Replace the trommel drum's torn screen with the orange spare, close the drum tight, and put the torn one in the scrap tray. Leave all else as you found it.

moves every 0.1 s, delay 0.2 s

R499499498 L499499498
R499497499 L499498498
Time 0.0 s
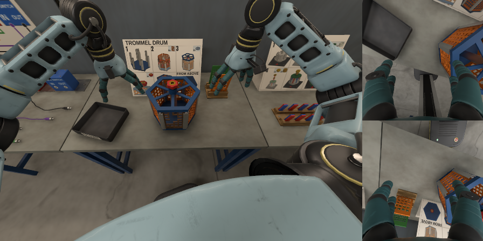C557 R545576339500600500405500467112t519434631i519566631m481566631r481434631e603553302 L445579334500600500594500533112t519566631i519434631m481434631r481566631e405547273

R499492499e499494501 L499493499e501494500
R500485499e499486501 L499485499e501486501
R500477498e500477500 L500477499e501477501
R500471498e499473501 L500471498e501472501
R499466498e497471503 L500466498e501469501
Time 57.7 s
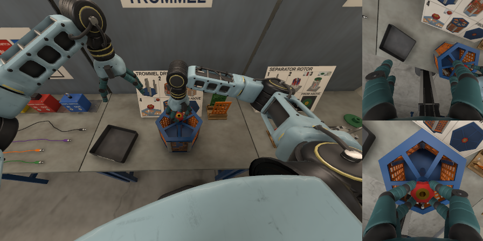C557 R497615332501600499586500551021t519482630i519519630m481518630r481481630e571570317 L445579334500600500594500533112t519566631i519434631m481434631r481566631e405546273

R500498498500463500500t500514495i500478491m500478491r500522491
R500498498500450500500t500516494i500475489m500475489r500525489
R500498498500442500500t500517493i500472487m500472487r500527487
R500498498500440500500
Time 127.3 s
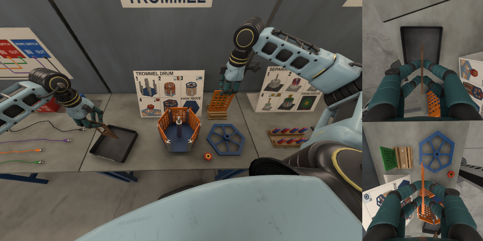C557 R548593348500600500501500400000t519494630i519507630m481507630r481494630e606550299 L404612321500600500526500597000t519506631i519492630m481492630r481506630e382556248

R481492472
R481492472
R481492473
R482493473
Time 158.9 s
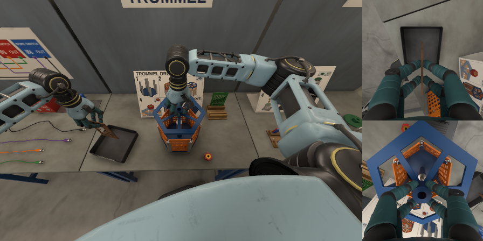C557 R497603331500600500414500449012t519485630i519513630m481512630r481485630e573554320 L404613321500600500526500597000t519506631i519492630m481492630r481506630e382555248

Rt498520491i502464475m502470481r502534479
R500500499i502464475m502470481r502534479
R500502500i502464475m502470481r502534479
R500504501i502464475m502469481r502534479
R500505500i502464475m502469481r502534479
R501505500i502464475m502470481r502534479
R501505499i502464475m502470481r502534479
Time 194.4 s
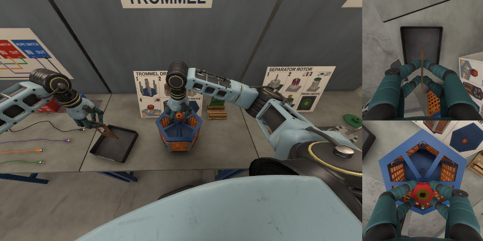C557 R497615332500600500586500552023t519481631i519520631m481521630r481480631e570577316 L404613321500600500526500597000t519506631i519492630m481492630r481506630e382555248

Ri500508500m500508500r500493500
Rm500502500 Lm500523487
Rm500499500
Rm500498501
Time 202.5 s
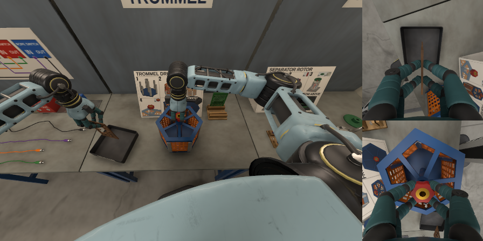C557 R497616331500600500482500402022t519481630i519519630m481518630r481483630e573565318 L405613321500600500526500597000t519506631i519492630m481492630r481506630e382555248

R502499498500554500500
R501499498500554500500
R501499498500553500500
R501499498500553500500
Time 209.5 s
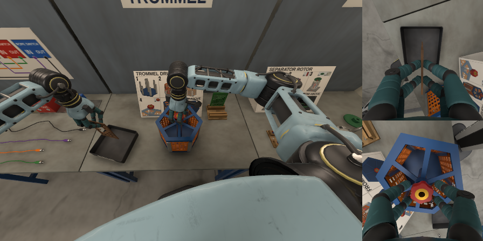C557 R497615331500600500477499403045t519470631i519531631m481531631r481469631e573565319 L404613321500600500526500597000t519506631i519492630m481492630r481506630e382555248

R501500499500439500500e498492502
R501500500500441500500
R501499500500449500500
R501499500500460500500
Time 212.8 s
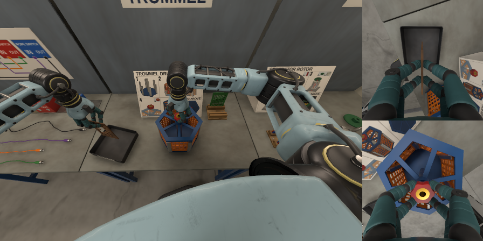C557 R497616331500600500571500430022t519481630i519519630m481518630r481482630e573562319 L404613321500600500526500597000t519506631i519492630m481492630r481506630e382555248

R500499499500554500500t499517493i500473487m500474488r500525488
R500499499500554500500t500518492i500471485m500473486r500526487e498501500
R501499498500554500500
R501499498500554500500m500473487
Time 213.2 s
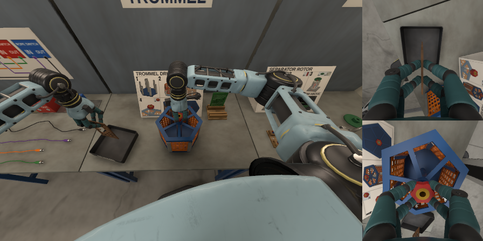C557 R497616331500600500515500401021t519482630i519519630m481518630r481482630e572564319 L404613321500600500526500597000t519506631i519492630m481492630r481506630e382555248

R501499498500554500500
R501499498500553500500
R501499498500553500500
R502499498500554500500
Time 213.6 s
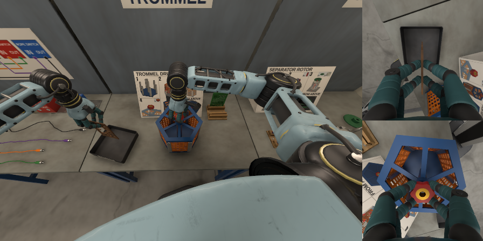C557 R497616331500600500451500413021t519482630i519519630m481518630r481482630e573565318 L405613321500600500526500597000t519506631i519492630m481492630r481506630e382555247

R501499498500554500500
R501499498500554500500e498502500
R501498498500553500500
R501498498500554500500
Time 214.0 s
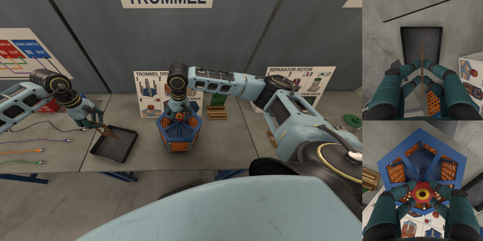C557 R497616331500600500408500460021t519482630i519519630m481518630r481482630e573567318 L405613321500600500526500597000t519506631i519492630m481492630r481506630e382555247

R501498498500554500500
R501499497500554500500
R500499497500553500500
R500499497500553500500
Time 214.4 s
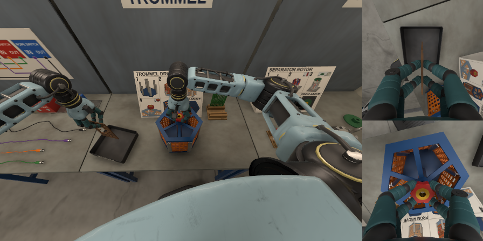C557 R497616332500600501403500524021t519482630i519519630m481518630r481482630e572568317 L405613321500600500526500597000t519506631i519492630m481492630r481506630e382555247

R500498497500554500500e498503500
R500498497500554500500
R500498498500554500500
R500499498500553500500
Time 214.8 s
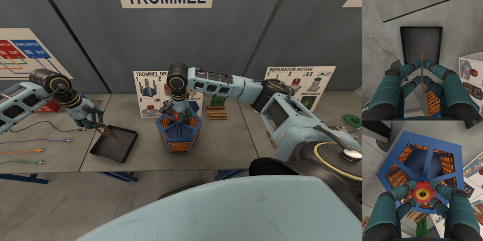C557 R497616332500600501438500578021t519482630i519519630m481518630r481482630e572571317 L404613321500600500526500597000t519506631i519492630m481492630r481506630e382555247

R500499498500554501500
R500499498500554501500
R500499498500554500500
R499499498500553500500e497504499
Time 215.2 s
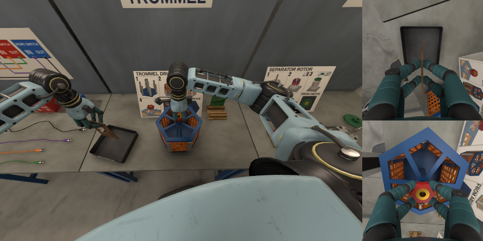C557 R497616332500600500498500600021t519482630i519519630m481518630r481482630e571572316 L404613321500600500526500597000t519506631i519492630m481492630r481506630e382555247

R499499498500553500500
R499499499500552500500
R499499499500545500500
R499499499500535500500
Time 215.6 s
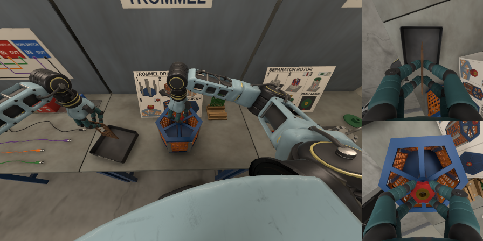C557 R497616332500600500559500581021t519482630i519519630m481518630r481482630e571575316 L404613321500600500526500597000t519506631i519492630m481492630r481506630e382555248

R499499499500521500500
hold
hold
hold
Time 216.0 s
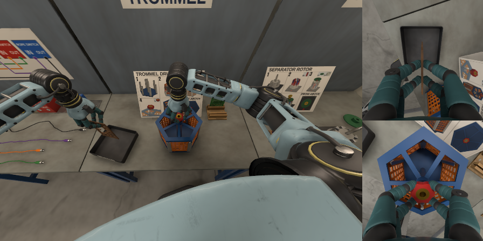C557 R497616332501600499585500552021t519482630i519519630m481518630r481482630e570577315 L404613321500600500526500597000t519506631i519492630m481492630r481506630e382555248

hold
Rt499509497i501485494m501486495r501514495
Rt500499500i500499500m500499500r500499500
Rt500498500i500502500m500502500r500498500
Rt500496500i500504500m500504500r500496500
Rt500491500i500509500m500509500r500490500
Rt500490501i500510500m500511500r500488501
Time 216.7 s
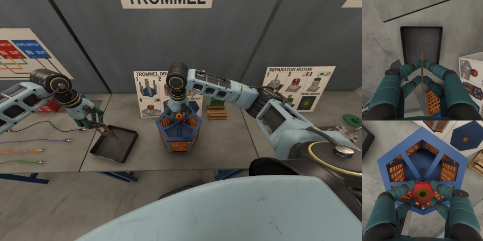C557 R497616332501600499586500551025t519480630i519521631m481520631r481480630e570577315 L404613321500600500526500597000t519506631i519492630m481492630r481506630e382555248

Rr500492501
R501500499i500504500m500504500
Rt499499500
hold
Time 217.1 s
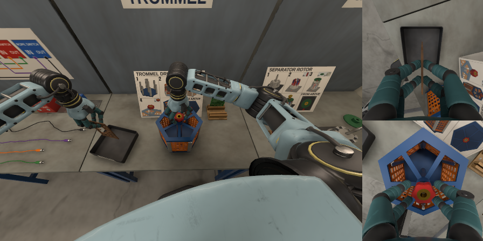C557 R497616332501600499586500551044t519470631i519530631m481530631r481470631e570577315 L405613321500600500526500597000t519506631i519492630m481492630r481506630e382555248

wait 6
R501499499501494500500
R501499499501485500500
R501500499500470500500
R502500499500455500500
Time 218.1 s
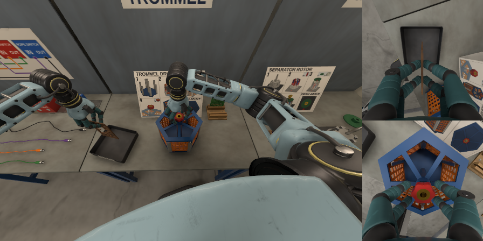C557 R497616332501600500584500555045t518470631i519531631m481531631r481470631e570577315 L404613321500600500526500597000t519506631i519492630m481492630r481506630e382555248

R501499499500445500500
R501499499500441501500e502489504
R501499499499439500500
R501499499500439500500
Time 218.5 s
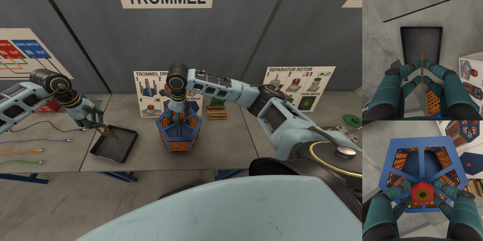C557 R497616332501600500544499590045t518470631i519531631m481531631r481470631e571575316 L404613321500600500526500597000t519506631i519492630m481492630r481506630e382555248

R501499499500439500500
R501499499500439500500
R501499499500438500500
R501499499500438500500
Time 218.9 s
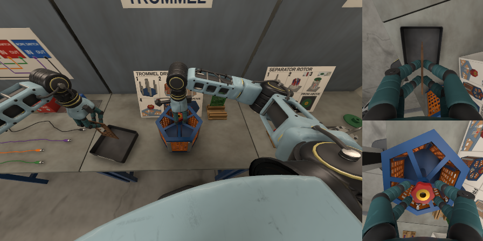C557 R497616332500600500472500596045t518470631i519531631m481531631r481470631e571572317 L404613321500600500526500597000t519506631i519492630m481492630r481506630e382555248

R501500499499439500500
R501500499499439500500
R501500499500439500500e499490503
R501500499500439500500
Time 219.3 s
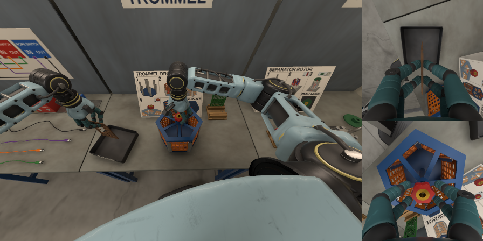C557 R497616332500600500414500551045t518470631i519531631m481531631r481470631e572570317 L404613321500600500526500597000t519506631i519492630m481492630r481506630e382555248

R501499499500439500500
R501499499500439500500
R500499500500438500500
R500499500500438500500
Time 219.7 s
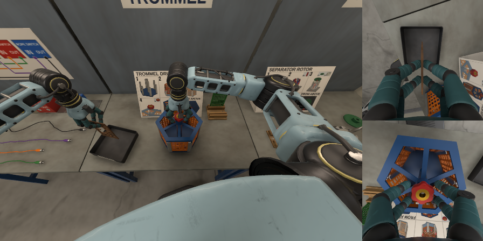C557 R497616331500600500402500479045t518470631i519531631m481531631r481470631e572567318 L404613321500600500526500597000t519506631i519492630m481492630r481506630e382555248

R500499499500438500500
R500500498500439500500
R501500498500439500500
R501499498500439500500e499492502
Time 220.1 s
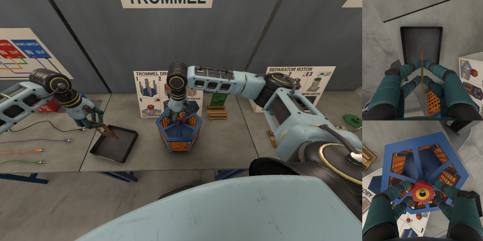C557 R497616331500600500443500418045t518470631i519531631m481531631r481470631e572566318 L404613321500600500526500597000t519506631i519492630m481492630r481506630e382555248

R501499498500439500500
R501499499500439500500
R501499499500439501500
R501499499500439501500
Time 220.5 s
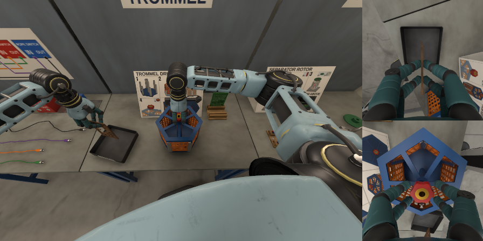C557 R497616331500600500514500401045t518470631i519531631m481531631r481470631e572564319 L404613321500600500526500597000t519506631i519492630m481492630r481506630e382555248

R501500499500444500500
R501500499501454500500
R501500499501468500500
hold
